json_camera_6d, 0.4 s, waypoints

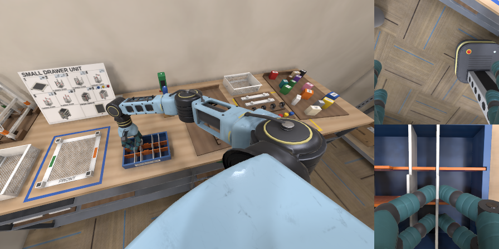R -269 107 640, 6 81 58, -97 18 -16, 0, tips 18 -6 131, 19 8 130, -19 7 131, -19 -7 130. L -534 246 137, 0 60 80, 75 -53 40, 112, tips 19 66 131, 19 -66 131, -19 -66 131, -19 66 131. Base. Head -41 53. Camera 1401, 0 -60 -80
{"right": {"position": [-0.269, 0.107, 0.640], "rotation": [0.234, 0.558, -0.796, -0.971, 0.183, -0.157], "gripper": 0.000, "thumb": [0.018, -0.006, 0.131], "index": [0.019, 0.008, 0.130], "middle": [-0.019, 0.007, 0.131], "ring": [-0.019, -0.007, 0.130]}, "left": {"position": [-0.534, 0.246, 0.137], "rotation": [-0.662, -0.597, 0.453, 0.749, -0.527, 0.400], "gripper": 0.112, "thumb": [0.019, 0.066, 0.131], "index": [0.019, -0.066, 0.131], "middle": [-0.019, -0.066, 0.131], "ring": [-0.019, 0.066, 0.131]}, "base": [0.000, 0.000, 0.000], "head": [-0.724, 0.921]}

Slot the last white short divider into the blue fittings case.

{"right": {"position": [-0.269, 0.108, 0.641], "rotation": [0.234, 0.561, -0.794, -0.971, 0.183, -0.156], "gripper": 0.014, "thumb": [0.018, -0.015, 0.131], "index": [0.019, 0.017, 0.131], "middle": [-0.019, 0.015, 0.131], "ring": [-0.019, -0.015, 0.131]}, "left": {"position": [-0.534, 0.246, 0.137], "rotation": [-0.662, -0.598, 0.452, 0.749, -0.527, 0.401], "gripper": 0.112, "thumb": [0.019, 0.066, 0.131], "index": [0.019, -0.066, 0.131], "middle": [-0.019, -0.066, 0.131], "ring": [-0.019, 0.066, 0.131]}, "base": [0.000, 0.000, 0.000], "head": [-0.721, 0.920]}
